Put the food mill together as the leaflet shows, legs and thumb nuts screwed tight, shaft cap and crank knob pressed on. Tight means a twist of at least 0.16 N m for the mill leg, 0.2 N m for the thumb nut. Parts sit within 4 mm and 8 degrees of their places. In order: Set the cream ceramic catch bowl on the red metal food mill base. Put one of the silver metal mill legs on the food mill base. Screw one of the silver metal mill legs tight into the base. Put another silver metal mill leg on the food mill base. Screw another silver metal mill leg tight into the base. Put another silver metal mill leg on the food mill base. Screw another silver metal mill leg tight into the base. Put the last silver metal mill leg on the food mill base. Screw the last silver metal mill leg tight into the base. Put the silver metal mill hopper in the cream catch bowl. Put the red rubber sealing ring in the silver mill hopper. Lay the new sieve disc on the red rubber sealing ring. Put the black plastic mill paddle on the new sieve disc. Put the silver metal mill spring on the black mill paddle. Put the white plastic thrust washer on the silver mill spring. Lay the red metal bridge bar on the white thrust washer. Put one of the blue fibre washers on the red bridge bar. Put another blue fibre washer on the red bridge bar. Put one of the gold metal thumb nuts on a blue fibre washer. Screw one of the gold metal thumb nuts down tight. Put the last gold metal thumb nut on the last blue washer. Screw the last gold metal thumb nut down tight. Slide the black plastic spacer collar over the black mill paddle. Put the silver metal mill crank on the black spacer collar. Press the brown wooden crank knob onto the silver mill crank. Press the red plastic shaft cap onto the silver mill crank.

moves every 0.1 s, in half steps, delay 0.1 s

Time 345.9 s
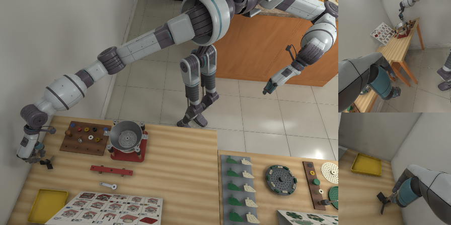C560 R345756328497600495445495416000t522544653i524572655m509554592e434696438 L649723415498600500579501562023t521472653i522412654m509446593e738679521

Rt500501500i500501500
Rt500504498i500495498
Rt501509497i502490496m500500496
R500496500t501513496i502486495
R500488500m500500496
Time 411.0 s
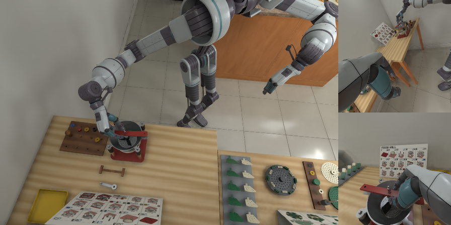C560 R448738353559580488488494401008t523538652i525578655m509555579e457725486 L650723415498600500579501562023t521472653i522412654m509446593e738679521

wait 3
R500510500
hold
hold
R501502498500502504500
R503496499501502509500
R503494499501502509500
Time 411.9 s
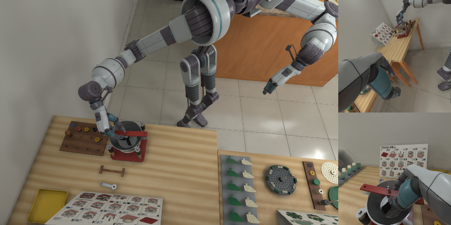C560 R448737353557581488488494401008t523538652i525578655m509555579e457724487 L649723415498600500579501562023t521472653i522412654m509446593e738679521

R502490501499502508500
R502492501
hold
hold
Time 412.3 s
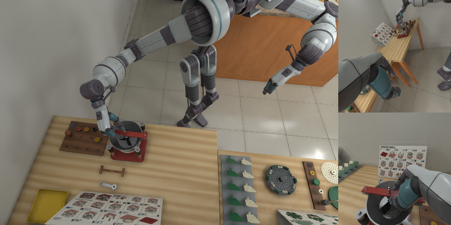C560 R448736353553584487487494401008t522538652i525578655m509555579e457724488 L649723415498600500579501562023t521472653i522412654m509446593e738679521

hold
R500502500501500498500
R498506499502500494500
R498510499503500493500
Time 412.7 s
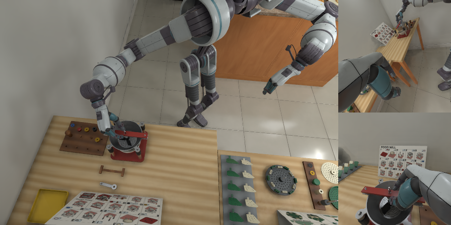C560 R448737353555583488487494401008t522538652i525578655m509555579e457724488 L649723415498600500579501562023t521472653i522412654m509446593e738679521

R498510499503500493500
R498510499503500493500
R498510499
R500510500
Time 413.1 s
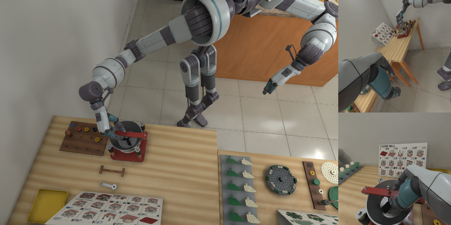C560 R448739353559580489486497401008t522538652i525578655m509555579e457724487 L649723415498600500579501562023t521472653i522412654m509446593e738679521

R499510502
R499510502
R500510500
R500500500
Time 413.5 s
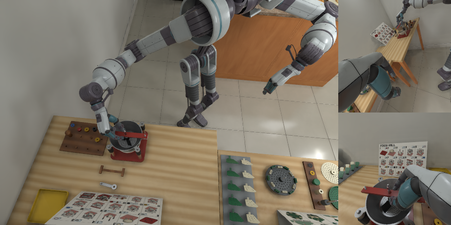C560 R448740353559580489486496401008t523538652i525578655m509555579e458725487 L650723415498600500579501562023t521472653i522412654m509446593e738679521

hold
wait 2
R500500500
hold
Rt502513496i502485495
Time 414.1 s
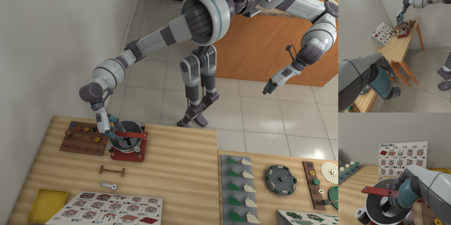C560 R448740353558580489486497401010t522537652i524579655m509555579e457725487 L649723415498600500579501562023t521472653i522412654m509446593e738679521

Rt500504499i500495499
Rt500499500i500501500
hold
Ri500501500
Rt500499500i500501500
Rt500497500i500503500
Rt500496500i499504500
Rm500500501
Rt500498500m500499507
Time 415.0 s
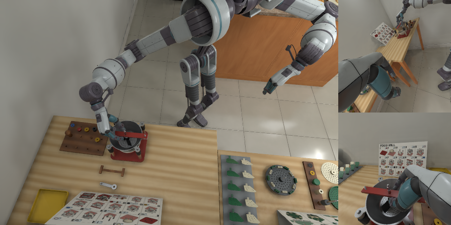C560 R448740353559580489486497401016t522533652i524584655m509555579e457725487 L649723415498600500579501562023t521472653i522412654m509446593e738679521

R500494500t499498501i499501500
R500468500m500500507
R500440500m500500507
R502426501m500500503
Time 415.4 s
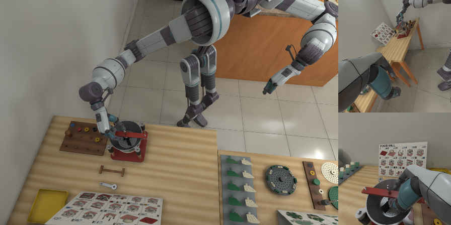C560 R448736353559580489486497401018t521531653i523585655m509554587e455723487 L649723415498600500579501562023t521472653i522412654m509446593e738679521

R502430501m500500503
R502448501m500500503
R501466498
R501486498
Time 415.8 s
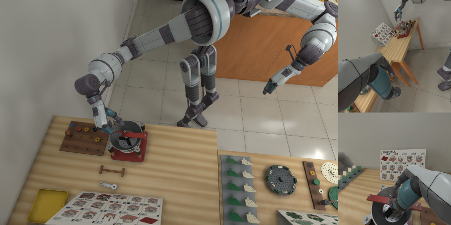C560 R448724353558581489486497401018t521531653i523585655m509554591e452718486 L649723415498600500579501562023t521472653i522412654m509446593e738679521

hold
hold
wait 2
Rt500498500i499503500
Rt500488502i499515502
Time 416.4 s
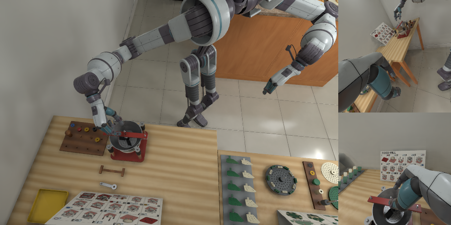C560 R448722353558580489486497401018t521531653i523585655m509554592e451718486 L649723415498600500579501562023t521472653i522412654m509446593e738679521

Rt500472502i499528502
Rt501468500i500532499
Rt500468496i500529495
Rt500480496i500517496
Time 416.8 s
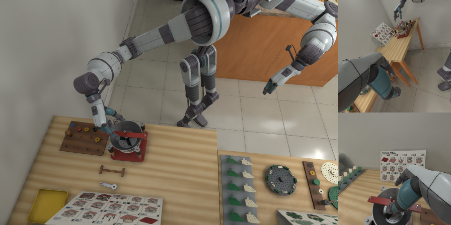C560 R448723353558580489486497401063t521502655i522617656m509554592e451718486 L649723415498600500579501562023t521472653i522412654m509446593e738679521

hold
hold
R497498503499502502500t500502501
R477490510502506507500t500509501i500497501
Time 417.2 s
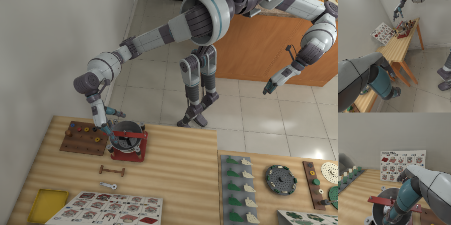C560 R448723353558580489486497401085t521486652i521629653m509554592e451718486 L649723415498600500579501562023t521472653i522412654m509446593e738679521

R452484520503514514500t500512501i500493502
R429484533505522521500t500511501i500490502
R420494546508526524500t500509501i500490501
R422518551509528527500i500490500
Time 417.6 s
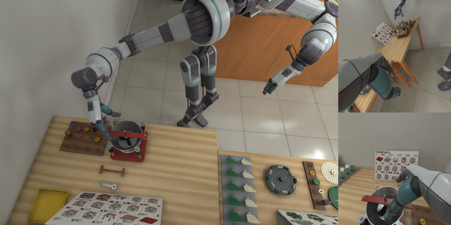C560 R437720358548586485476497403068t521498653i521620655m509554592e450713493 L649723415498600500579501562023t521472653i522412654m509446593e738679521

R428546552511528528500i500490499
R440570545511528526500t500501498i500490500
R451584539513528527500t500504499i500490496
R462594532515528527500t500508500i500490491e536522529
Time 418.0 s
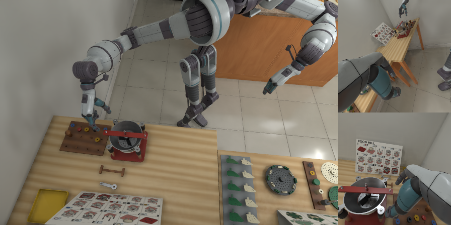C560 R423730368529594485458498409057t521503654i522607655m509554592e454712503 L649723415498600500579501562023t521472653i522412654m509446593e738679521

R466598527516528525500t500508498i502490485e536530518
R472600523517528524500t501510493i503491485e535534509
R475598520517528524500t502510487i503491490e533536502
R481588516515524521500t503510483i502491496e529536492
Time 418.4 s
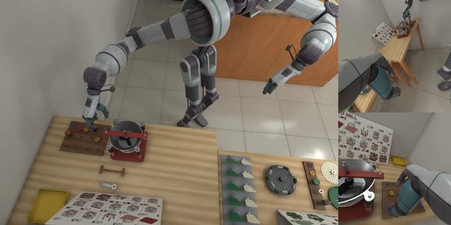C560 R415750374511599492442500419038t522515650i524593638m509554592e461718506 L650723415499600500579501562023t521472653i522412654m509446593e738678521

R485572511513518516500t501509486i500497499
R493548506509512510500t500509492i500497499
R496532505508508507500t500510497i500497499
Rt500499503i501496499
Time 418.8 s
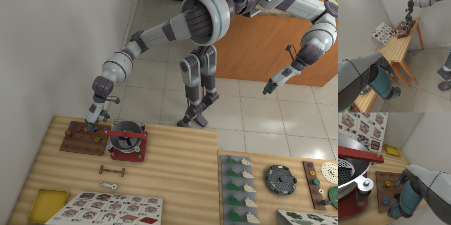C560 R412762376502600499433500426023t524527634i525587635m509554592e465723504 L649723415498600500579501562023t521472653i522412654m509446593e738679521

R500506500501502503500t500495500i500499500
Rt500497499i500499500
Rt500504498i500500501
Rt500503499
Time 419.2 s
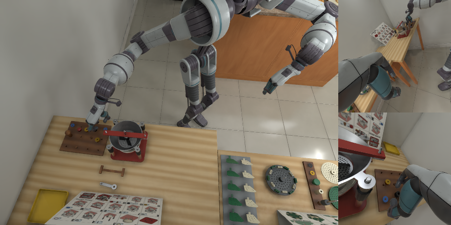C560 R412764377500600500432500427022t524526634i526584635m509554592e465723504 L649723415498600500579501562023t521472653i522412654m509446593e738679521

R500500500t500505500
Rt500502499i500497499
R506516500t501500500i500499500
R515538499t500502500
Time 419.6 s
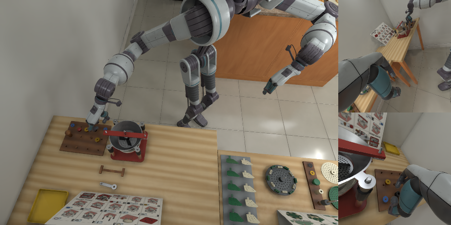C560 R412764377500600500432500427017t524531633i526582635m509554592e465724504 L649723415498600500579501562023t521472653i522412654m509446593e738679521

R517554500i500502500
R513556501i500501500
R506546500
R502532501
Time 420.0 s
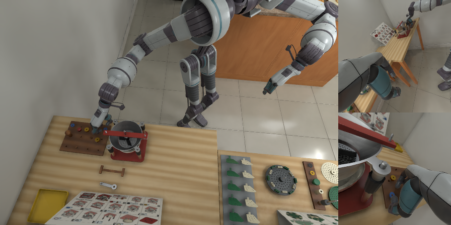C560 R415775377500600500432500427016t524533633i526584635m509554592e470728504 L649723415498600500579501562023t521472653i522412654m509446593e738679521

R500516500
hold
R500500500
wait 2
R500502500
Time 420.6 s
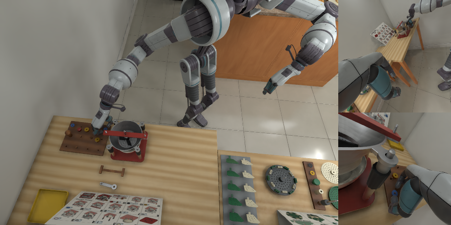C560 R415777377500600500432500427016t524533633i526584635m509554592e471729504 L649723415498600500579501562023t521472653i522412654m509446593e738679521

R500508500
R501514498500498500500
R501512498
R501508498
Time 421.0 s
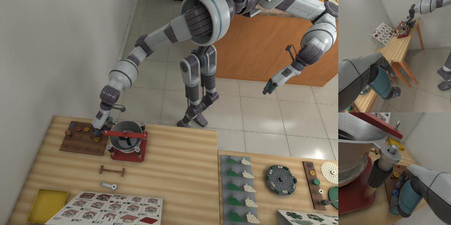C560 R415779376500600500432500426016t524533633i526584635m509554592e471729504 L649723415498600500579501562023t521472653i522412654m509446593e738679521

R500504500
R499504502
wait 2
R500498500
R502492501t500502500i500498500m500500499
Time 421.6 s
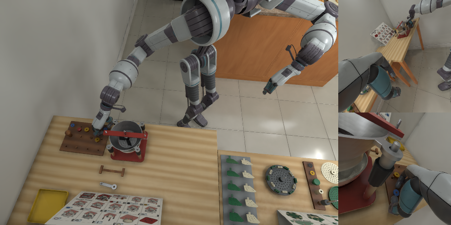C560 R415779376500600500432500426016t524533633i526584635m509554592e471729504 L649723415498600500579501562023t521472653i522412654m509446593e738679521

Rt500503499i500497499m500499496
R499494502t500503499
Rt500500501i500499500m500500502
Rt500502501i500497501
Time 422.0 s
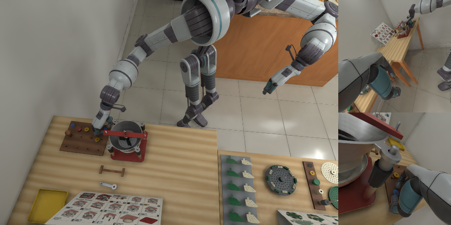C560 R415778377500600500432500426011t524535632i526581634m509553589e471729504 L649723415498600500579501562023t521472653i522412654m509446593e738679521

Rt500503500i500496501
Rt500504500i500496501
Rt500503500i501495500
Rt500502500i501495500
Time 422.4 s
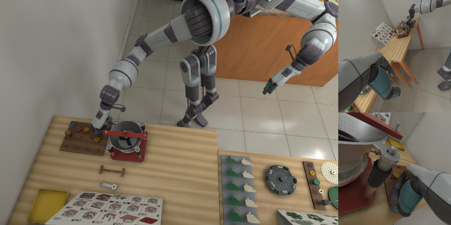C560 R415778377500600500432500426007t524538633i526577636m509554593e471729504 L649723415498600500579501562023t521472653i522412654m509446593e738679521

Rt500497500i500498500
Rt500499499i500499499m500500499
Rt500502498i500498498m500500496
hold
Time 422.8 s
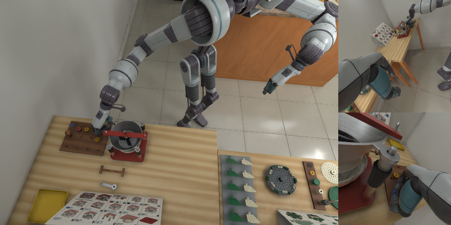C560 R415778377500600500432500426007t524537633i527574635m509554592e471729504 L649723415498600500579501562023t521472653i522412654m509446593e738679521

Rt500504499i500497499m500500496
Rt500503500m500500496
Rm500500496
Ri500497500m500500496
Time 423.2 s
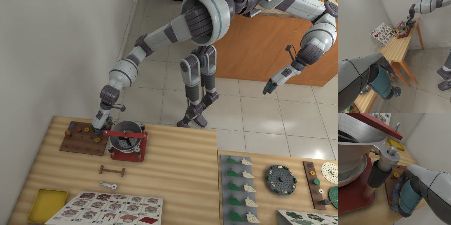C560 R415778377500600500432500426004t524539633i527573635m509554587e471729504 L649723415498600500579501562023t521472653i522412654m509446593e738679521

Rm500500496
Rt501503499i501496499
Rm500501497
hold
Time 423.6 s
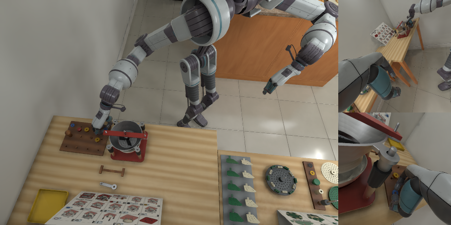C560 R415778377500600500432500426004t524539633i527573635m509554582e471729504 L649723415498600500579501562023t521472653i522412654m509446593e738679521

hold
R501496498
R501486498
R500472500
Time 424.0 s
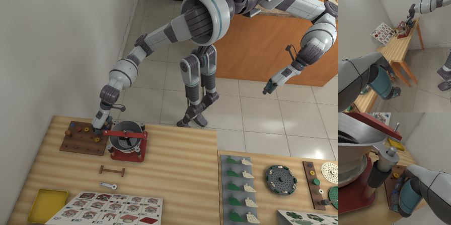C560 R415777377500600500432500426004t524539633i527573635m509555581e470728504 L649723415498600500579501562023t521472653i522412654m509446593e738679521

R502458501
R502434501
R501412496500498500500
R502398488501494498500
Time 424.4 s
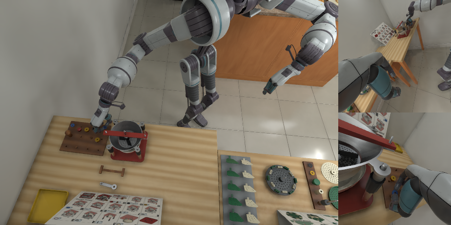C560 R415767377500600500432500426004t525539633i527572635m509555581e466724505 L649723415498600500579501562023t521472653i522412654m509446593e738679521

R509394478501492498500
R517396466501490498500
R524402456500492500500
R530410445500492500500
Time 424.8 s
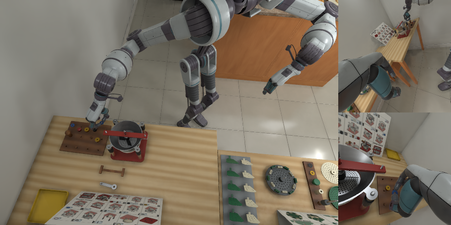C560 R417746372500600500436500423004t525539633i527572635m509555581e456717500 L649723415498600500579501562023t521472653i522412654m509446593e738679521

R535418438501492498500
R534436440501492498500
R532456446503494499500
R524480460
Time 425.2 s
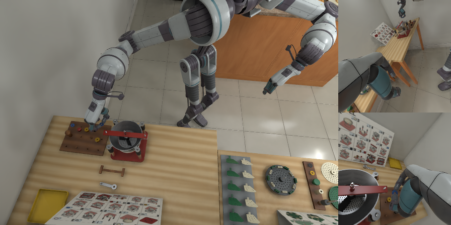C560 R423731360500600500440500420004t525539633i527572635m509555581e448712488 L649723415498600500579501562023t521472653i522412654m509446593e738679521

R517494472500498500500
R510502487
hold
R500500500
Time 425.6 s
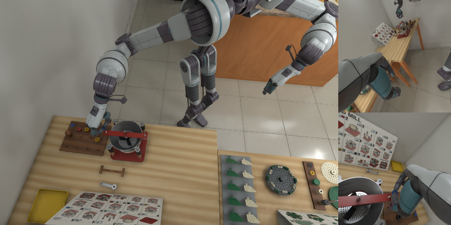C560 R427729355500600500441500419004t525539633i527572635m509555581e446712484 L649723415498600500579501562023t521472653i522412654m509446593e738679521

hold
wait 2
R502518501
R502534501501500498500
R502536501
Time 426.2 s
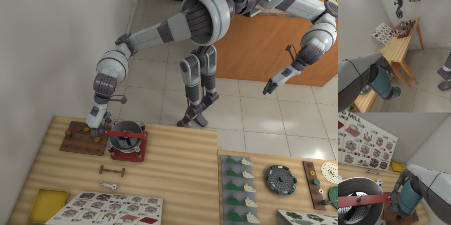C560 R427731355500600500441500419004t525539633i527572635m509555581e447713485 L649723415498600500579501562023t521472653i522412654m509446593e738679521

R500526500
R500514500
hold
hold
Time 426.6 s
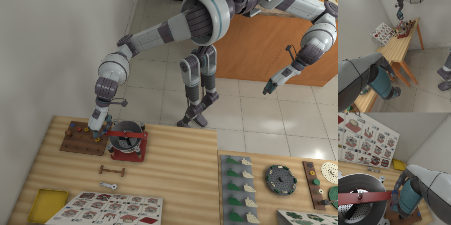C560 R427736355501600501441501419004t525539633i527572635m509555581e449715486 L649723415498600500579501562023t521472653i522412654m509446593e738679521

hold
R502502501502500501500
R503506499
R501510498
R500512500
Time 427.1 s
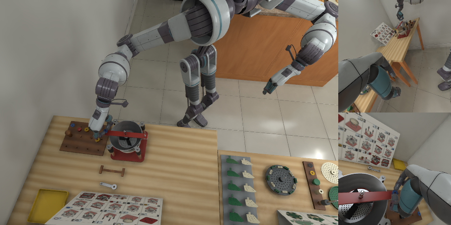C560 R427737355501600501441502419004t525539633i527572635m509555581e448715485 L649723415498600500579501562023t521472653i522412654m509446593e738679521

R499512502
R500510500
R500510500
R500510500
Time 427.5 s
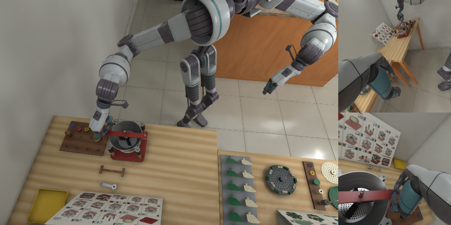C560 R427739355501600501442502419004t525539633i527572635m509555581e449716486 L649723415498600500579501562023t521472653i522412654m509446593e738679521

R500512500
R500512500
R500512500
R500500500t500504499i500498500
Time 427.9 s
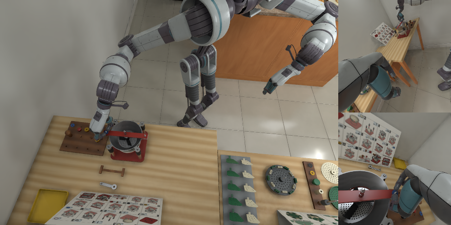C560 R427741355501600501442501419004t525538633i527572634m509555581e450716486 L650723415498600500579501562023t521472653i522412654m509446593e738679521

hold
hold
hold
hold
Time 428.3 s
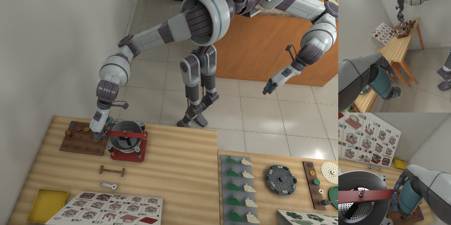C560 R427740355501600501442502419004t524539633i527572635m509555581e450716486 L649723415498600500579501562023t521472653i522412654m509446593e738679521

hold
Rt500502499i500499500
Rt500499500i500499500
Ri500501500
Rt500499500
Rt500499500i500502500
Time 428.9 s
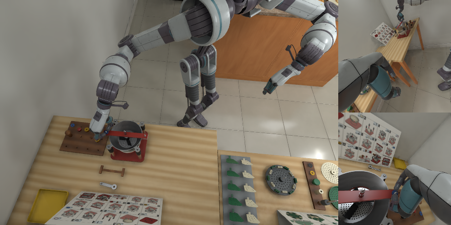C560 R427740355501600501441502419005t524538633i527573635m509555581e450716486 L649723415498600500579501562023t521472653i522412654m509446593e738679521

Rt500498500i500502500
Rt500495500i499506500m500500501
Ri498510500m500499506
Rt500497500m500499509
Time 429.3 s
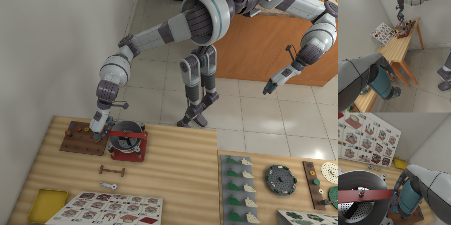C560 R427740355501600501441502419012t524534633i526579635m509555583e450716486 L649723415498600500579501562023t521472653i522412654m509446593e738679521

Rt500501500i500503500m500499508
R500484500m499500506
R500458500
R482456508499504502500t500498500i500501501
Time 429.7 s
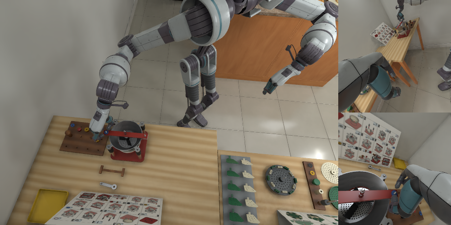C560 R427737355501600501441502419013t524535633i526582635m508554592e449715485 L649723415498600500579501562023t521472653i522412654m509446593e738679521

R450484519499510502500t500498500
R419520533500518500500i499502500m500500501
R405538540500522500500
R402546541500522500500
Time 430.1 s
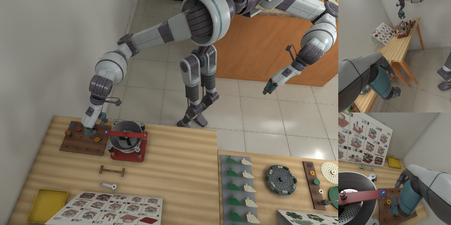C560 R414738360501600501433501425015t524533633i525584635m508554593e449715488 L649723415498600500579501562023t521472653i522412654m509446593e738679521

R402546541499522502500
R402546541499522502500
R402546541499524502500
R402546541499524502500
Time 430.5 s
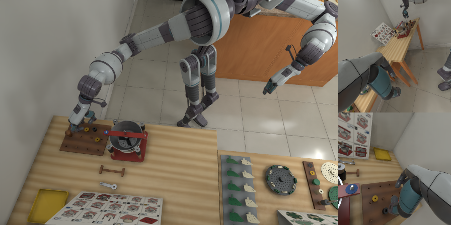C560 R395747369501600501423502436015t524533633i525584635m508554593e452717491 L649723415498600500579501562023t521472653i522412654m509446593e738679521

R404546542499522504500e505504504
R406546543499522504500
R405546545499522504500
R416542540499520502500
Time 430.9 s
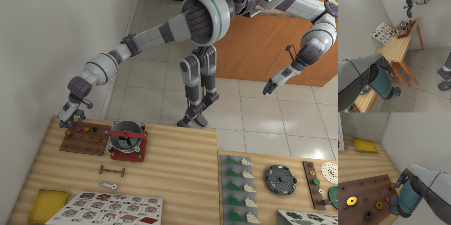C560 R376757378501600500414501449015t524533633i525584635m508554593e453718490 L649723415498600500579501562023t521472653i522412654m509446593e738679521

R429536535501518503500
R445528526501514503500
R464518516499510502500
R479510509
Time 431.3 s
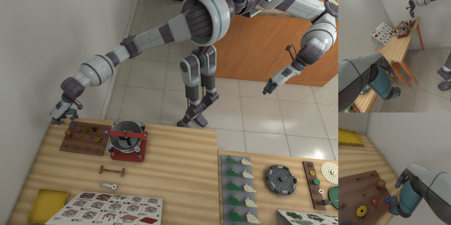C560 R364763383501600501409501458015t524533633i525584635m508554593e452718488 L649723415498600500579501562023t521472653i522412654m509446593e738679521

hold
hold
hold
hold
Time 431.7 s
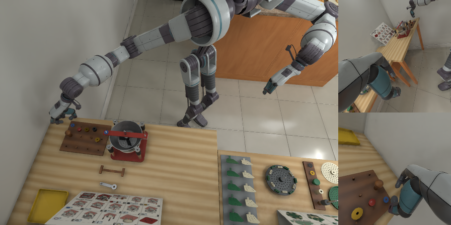C560 R363763384500600500409500458015t524533633i525584635m508554593e452718488 L649723415498600500579501562023t521472653i522412654m509446593e738679521

R507524498
R513546499499500502500
R513562499
R507558498
